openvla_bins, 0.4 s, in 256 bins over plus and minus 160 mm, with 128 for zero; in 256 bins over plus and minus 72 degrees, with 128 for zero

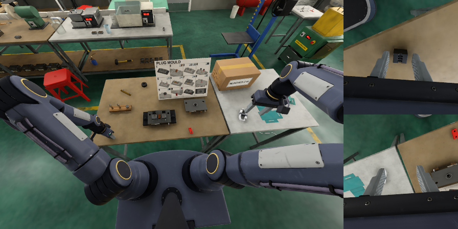R 397 -14 549, 0 50 86, -98 -16 9, 58. L -424 150 792, 0 51 86, -93 -32 19, 42. Base. Camera 786, 0 -50 -86

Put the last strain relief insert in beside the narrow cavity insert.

128 128 128 128 128 128 134 128 128 128 128 128 128 34 128 128 128
